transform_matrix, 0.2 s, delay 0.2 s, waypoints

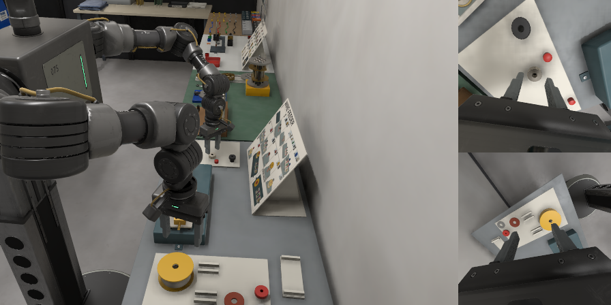R 485 -301 1113, 0 0 -100, -97 24 0, 66. L 472 402 901, 0 0 -100, -64 -77 0, 44. Camera 613 -855 1705, -5 84 -54, 100 8 4
right matrix: -0.245 -0.970 -0.001 0.485 -0.970 0.245 0.000 -0.301 0.000 0.001 -1.000 1.113; gripper: 0.066
left matrix: 0.766 -0.642 -0.003 0.472 -0.642 -0.766 -0.002 0.402 -0.001 0.004 -1.000 0.901; gripper: 0.044

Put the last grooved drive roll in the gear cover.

right matrix: -0.245 -0.970 -0.001 0.485 -0.970 0.245 0.000 -0.300 0.001 0.001 -1.000 1.113
left matrix: 0.765 -0.643 -0.003 0.472 -0.643 -0.765 -0.002 0.402 -0.001 0.003 -1.000 0.880
